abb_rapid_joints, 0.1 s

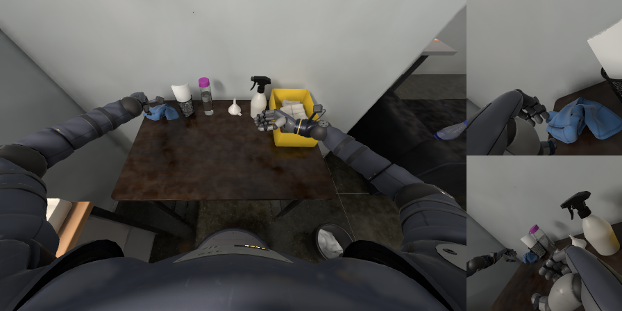R joints 38 47 -53 87 141 -35 -6, 556 -102 850, -22 95 -21, 97 23 0, 32, tips 15 24 124, 21 71 126, 4 70 125, -13 71 122, -27 73 109. L joints 65 51 -81 74 19 -45 79, 718 414 784, 34 13 -93, -86 -37 -36, 33, tips 15 -23 124, 21 -71 126, 4 -71 125, -13 -72 122, -28 -74 109. Torso joints 602. Base. Head 0 57. Camera 120 0 1300, 54 0 -84, 0 -100 0
T_ROB_R: MoveAbsJ [38.1,47.0,-53.1,86.9,140.7,-34.7,-5.6], vmax, fine, tool0;
T_ROB_R: g_MoveTo 31.8;
T_ROB_R: Set_thumb [14.9,23.5,124.2];
T_ROB_R: Set_index [21.1,70.5,125.6];
T_ROB_R: Set_middle [4.0,70.1,125.2];
T_ROB_R: Set_ring [-12.8,70.9,121.9];
T_ROB_R: Set_little [-27.5,72.6,109.0];
T_ROB_L: MoveAbsJ [65.0,50.5,-81.1,73.8,18.5,-45.3,79.3], vmax, fine, tool0;
T_ROB_L: g_MoveTo 33.5;
T_ROB_L: Set_thumb [14.7,-22.8,124.4];
T_ROB_L: Set_index [21.0,-71.4,125.7];
T_ROB_L: Set_middle [3.9,-71.1,125.5];
T_ROB_L: Set_ring [-12.6,-71.7,121.8];
T_ROB_L: Set_little [-27.8,-74.1,109.3];
Set_torso [602.2];
Set_base [0.0,0.0,0.0];
Set_head [0.1,57.4];

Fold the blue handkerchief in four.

T_ROB_R: MoveAbsJ [38.2,47.1,-53.1,87.0,140.7,-34.6,-5.5], vmax, fine, tool0;
T_ROB_R: g_MoveTo 32.0;
T_ROB_R: Set_thumb [15.1,23.6,124.3];
T_ROB_R: Set_index [21.1,70.2,124.8];
T_ROB_R: Set_middle [4.1,70.2,125.2];
T_ROB_R: Set_ring [-12.7,71.0,121.9];
T_ROB_R: Set_little [-27.4,72.8,109.0];
T_ROB_L: MoveAbsJ [67.7,47.8,-82.2,70.6,27.4,-43.9,71.6], vmax, fine, tool0;
T_ROB_L: g_MoveTo 33.6;
T_ROB_L: Set_thumb [15.0,-23.4,124.4];
T_ROB_L: Set_index [21.0,-71.0,125.7];
T_ROB_L: Set_middle [3.9,-71.2,125.5];
T_ROB_L: Set_ring [-12.6,-71.8,121.8];
T_ROB_L: Set_little [-27.8,-74.3,109.3];
